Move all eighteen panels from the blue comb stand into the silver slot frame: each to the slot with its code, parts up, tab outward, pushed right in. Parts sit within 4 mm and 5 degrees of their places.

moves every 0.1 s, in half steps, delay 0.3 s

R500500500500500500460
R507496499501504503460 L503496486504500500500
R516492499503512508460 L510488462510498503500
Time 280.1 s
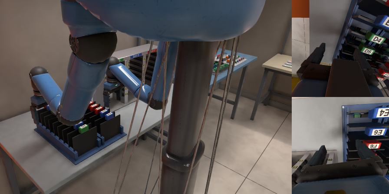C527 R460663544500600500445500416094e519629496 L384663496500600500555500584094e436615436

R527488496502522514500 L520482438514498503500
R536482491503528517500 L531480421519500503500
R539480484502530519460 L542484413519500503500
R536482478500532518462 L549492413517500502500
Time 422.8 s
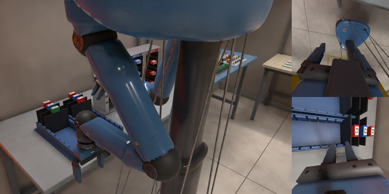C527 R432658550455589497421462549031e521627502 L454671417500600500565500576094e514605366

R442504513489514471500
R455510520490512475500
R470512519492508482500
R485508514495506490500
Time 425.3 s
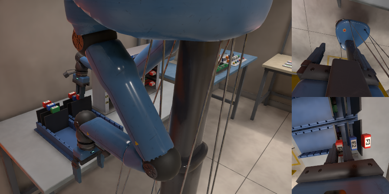C527 R412659553491599489424500566020e486608518 L454671418500600500565500576094e514605366

R585498488507498522500
R596492492507498522500
R600490500503500520500
R597490507501500520500
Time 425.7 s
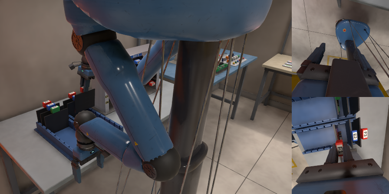C527 R421649551481598494425490565020e494614515 L454671417500600500565500576094e514605366

R595492515500500517500
R594492521500498517500
R594492529500498517500
R593492536502498518500
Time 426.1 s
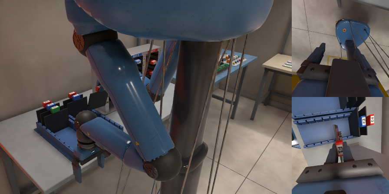C527 R440647552467594496427477565020e515625507 L454671417500600500565500576094e515605366

R591490541504498518500
R590488545506496519500
R587486548510496520500
R584486551514496520500
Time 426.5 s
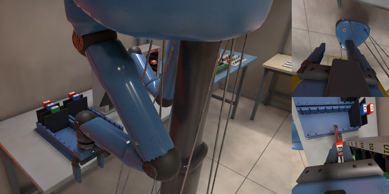C527 R463645559452588496431465563020e528628501 L454671417500600500565500576094e515605366

R582484555517498519500
R582480557519498519500
R584476557521500518500
R584474557521502518500
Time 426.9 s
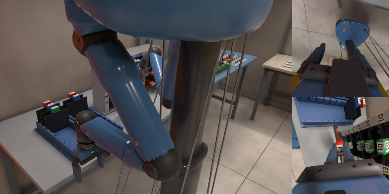C527 R480642569441580500435452558020e535629499 L454671417500600500565500576094e515605366

R584472557522502521500
R582472557522504521500
R582472555524506521500
R582470555524508521500
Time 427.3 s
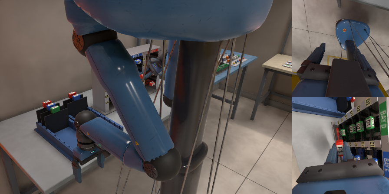C527 R501636583428568513445432548020e538629502 L454671417500600500565500576094e515605366

R580470556524510523500
R575472557525510526500
R571476557525508524500
R566480560524510523500
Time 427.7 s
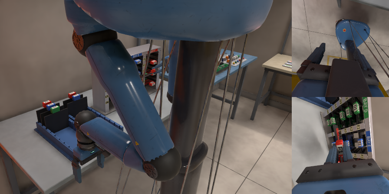C527 R519630596418551527460416537020e543627507 L454671418500600500565500576094e515605366

R557484565524510523500
R550488573525510524500
R540496584526512522500
R528504589525512520500
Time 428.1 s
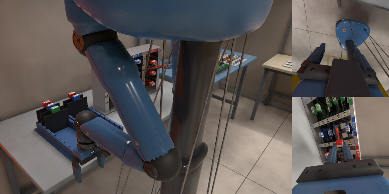C527 R535625609413528541480405522020e550625514 L454671417500600500565500576094e515605366

R515510577518510515500
R506512560511510510500
R500508536507508505500
R496504518504504501500
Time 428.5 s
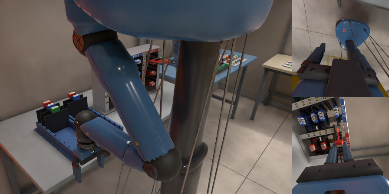C527 R542625627414505550497400504020e556620525 L454671418500600500565500576094e515605366

hold
hold
hold
R500498500501500503500
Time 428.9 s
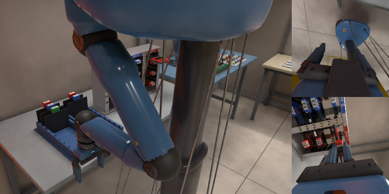C527 R543627635416499554500400500020e558616531 L454671418500600500565500576094e515605366

hold
hold
hold
hold
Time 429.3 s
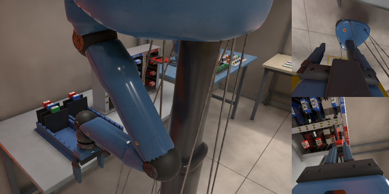C527 R543627635416499554501400499020e558616531 L454671418500600500565500576094e515605366

R498498499
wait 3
R488498510
R470498525
R451498542
R436498556
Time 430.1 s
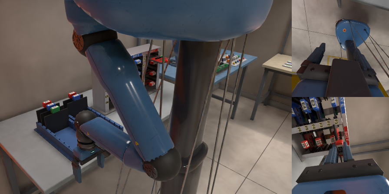C527 R542627635416499554501400499020e558616531 L454671418500600500565500576094e515605366

R425498567502500501500
R425498567
R439496552
R457496536
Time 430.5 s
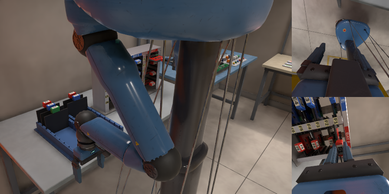C527 R532627644416499554501400500020e555613538 L454671417500600500565500576094e515605366

R476496521
R488498510500500500515
R497498501500500500511
hold
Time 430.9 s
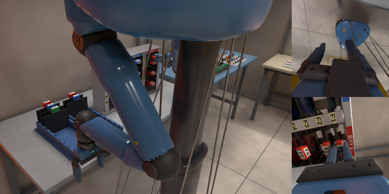C527 R519627656416499554501400499020e551605549 L454671418500600500565500576094e515605366

hold
hold
hold
hold
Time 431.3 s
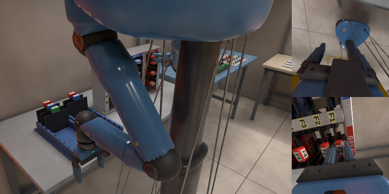C527 R517627657416499554501400500031e551604550 L454671417500600500565500576094e515605366

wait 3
R500500500
hold
hold
R524500479
R541496457
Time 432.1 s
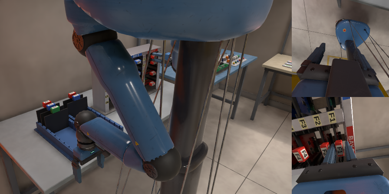C527 R517627657416499554501400499031e551604550 L454671417500600500565500576094e514605366

R517482447491498501500
R482462445484496503500
R460454441480496501500
R446448436478496501500
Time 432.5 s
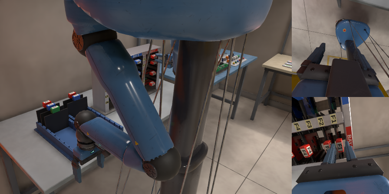C527 R522626651416500554501400501031e552608545 L454671418500600500565500576094e514605366

R436446435478496503500
R427448436478494503500
R422452440480492501500
R415460446481490500500
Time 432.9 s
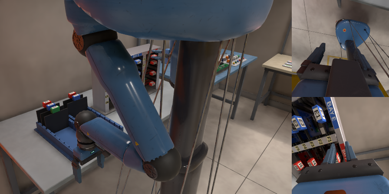C527 R513616637415508551501401517031e547618531 L454671417500600500565500576094e514605366

R407468452481488500500
R400472458481486500500
R399478462482484498500
R398484466482482496500
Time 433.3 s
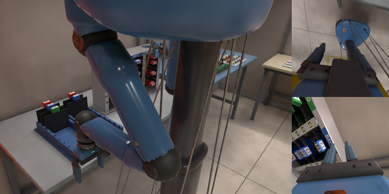C527 R495606624412516545499405532031e541623523 L454671417500600500565500576094e514605366

R396488465482482496500
R396490463480482495500
R397492461480482495500
R398494459481482493500
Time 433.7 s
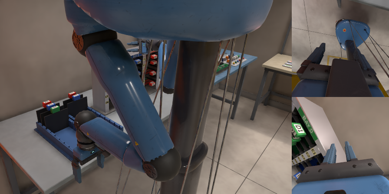C527 R472602616408523531492411545031e535622525 L454671417500600500565500576094e514605366

R398496457479484493500
R401498456478484490500
R402500452478482490500
R404504449477482487500
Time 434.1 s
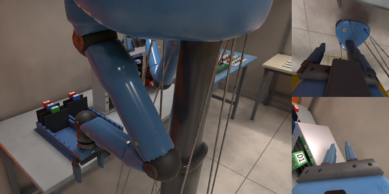C527 R452601608406530516483418555031e526619530 L454671417500600500565500576094e514605366

R405510445476484485500
R408516444476484483500
R413524441477484481500
R416532438480484480500
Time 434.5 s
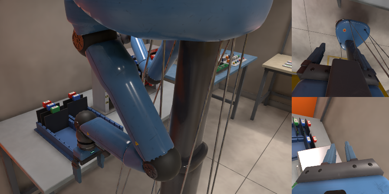C527 R430601597408540498469431565031e515614534 L454671417500600500565500576094e514605366

R420538438482482479500
R428544434483482477500
R435548432487484476500
R442552426489486477500
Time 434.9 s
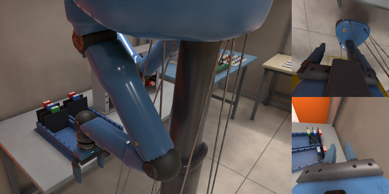C527 R408608582418552477449451570031e503608536 L454671417500600500565500576094e514605366

R447554422492488476500
R454558420494488476500
R463562419495490477500
R469564419495494477500
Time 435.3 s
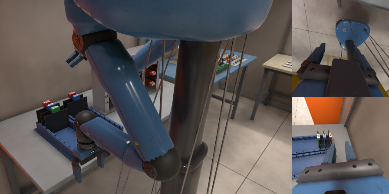C527 R394619566432563462433469568031e491601535 L454671418500600500565500576094e514605366

R476566417497496478500
R485568418500498477500
R491570418502500477500
R495572420504504478500
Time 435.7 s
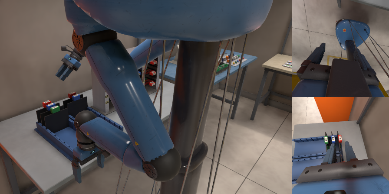C527 R386633548447572455425484564031e483599529 L454671417500600500565500576094e514605366

R500568428505504480500
R503554444505504485500
R503536461503504491500
R504520478502502494500
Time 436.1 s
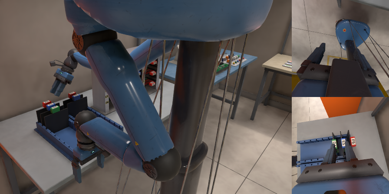C527 R384647532459580456423495564031e479601519 L454671417500600500565500576094e514605366

R503510491
hold
hold
R500498500
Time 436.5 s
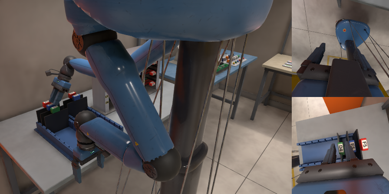C527 R385656522465585460425500566031e479603514 L454671417500600500565500576094e514605366

hold
R501510498
R501532498
R501542498501500498500
R500532500
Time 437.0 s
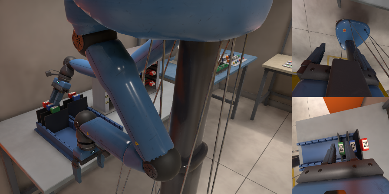C527 R385657522465585460425500566031e479603514 L454671417500600500565500576094e514605366

R500518500500500500469
hold
R502502501
hold
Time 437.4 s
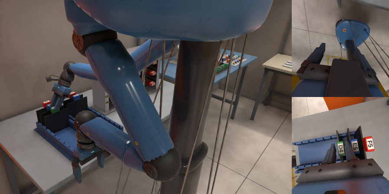C527 R385664521466585460424500566031e478602514 L454671417500600500565500576094e515605366

hold
hold
hold
hold
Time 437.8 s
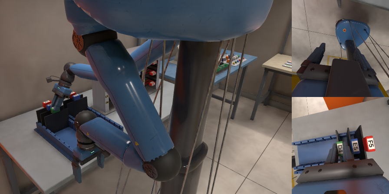C527 R385665522465585460424500566020e478602514 L454671417500600500565500576094e515605366

R500474500
R500444500
R498416499
R504408499501498503500
R522436504502494511500
R542474508503492522500
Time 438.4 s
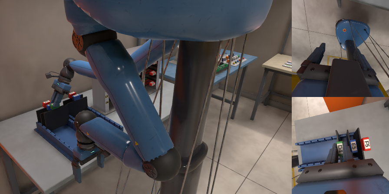C527 R385657522465585460425500566020e479603513 L454671418500600500565500576094e514605366

R563494514504490529500
R579496522508488532500
R587500531510488531500
R590504534512488532500
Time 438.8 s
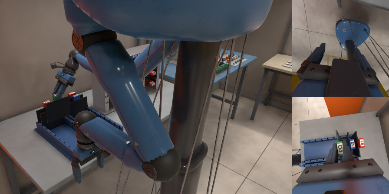C527 R391646523457581461422490562020e485609512 L454671417500600500565500576094e515605366

R587508535512488532500
R583512534512490532500
R577514529512492532500
R574514524512494532500
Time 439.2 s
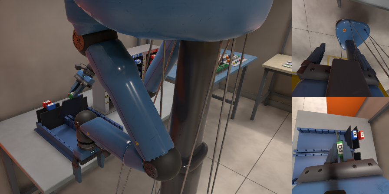C527 R411646530441572462423465553020e506622509 L454671418500600500565500576094e515605366

R576514519514494533500
R579512516514494533500
R584510513514494533500
R591510511514494533500
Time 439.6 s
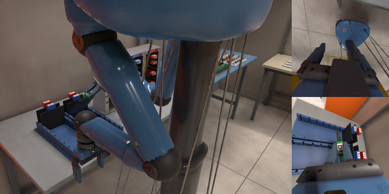C527 R428649537427558464432442545020e524627502 L454671418500600500565500576094e515605366

R597510509515494531500
R597508507515496529500
R597506509515498531500
R594504510516500531500
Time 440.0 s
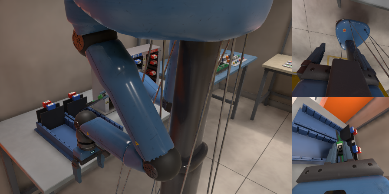C527 R448652540416542466447422535020e536629491 L454671417500600500565500576094e515605366

R584504513517504529500
R574504518518508528500
R561504526519514524500
R547506534520518522500
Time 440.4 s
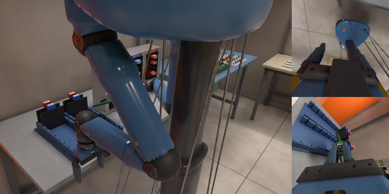C527 R469653542408525471468409524020e539629482 L454671417500600500565500576094e515605366

R537508545519522519500
R529510555517526517500
R521512561515528512500
R518514564514530509500
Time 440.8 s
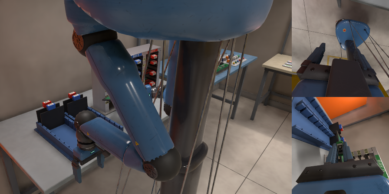C527 R482654549402510485488402513020e537629480 L454671417500600500565500576094e515605366

R515514554511526506500
R511512540508520503500
R506508525506512502500
R503504514504506501500
